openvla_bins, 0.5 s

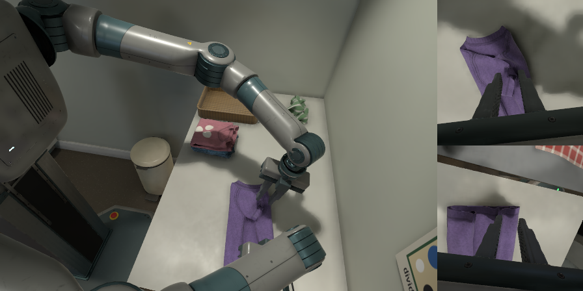R 53 340 666, -40 56 73, -91 -36 -23, 30. L 149 170 804, -24 61 75, 93 36 1, 30. Base. Camera 772, -1 -67 -74

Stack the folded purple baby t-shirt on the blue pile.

125 124 123 133 125 83 60 130 130 118 118 161 148 60 128 128 128
